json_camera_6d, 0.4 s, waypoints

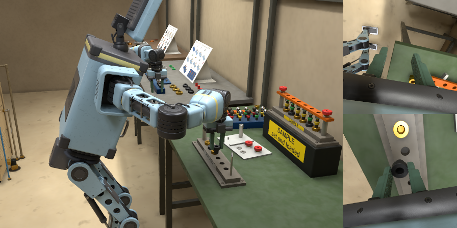R 186 132 1434, -1 93 37, 97 -8 21, 29. L -84 -140 2048, 0 93 36, 97 -8 22, 46. Base. Camera 731, 0 -93 -36
{"right": {"position": [0.186, 0.132, 1.434], "rotation": [-0.229, -0.359, 0.905, 0.973, -0.079, 0.215], "gripper": 0.029}, "left": {"position": [-0.084, -0.140, 2.048], "rotation": [-0.235, -0.350, 0.907, 0.972, -0.083, 0.220], "gripper": 0.046}, "base": [0.000, 0.000, 0.000]}

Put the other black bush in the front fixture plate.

{"right": {"position": [0.209, 0.148, 1.411], "rotation": [-0.226, -0.353, 0.908, 0.974, -0.084, 0.209], "gripper": 0.001}, "left": {"position": [-0.084, -0.140, 2.048], "rotation": [-0.242, -0.355, 0.903, 0.970, -0.085, 0.226], "gripper": 0.046}, "base": [0.000, 0.000, 0.000]}
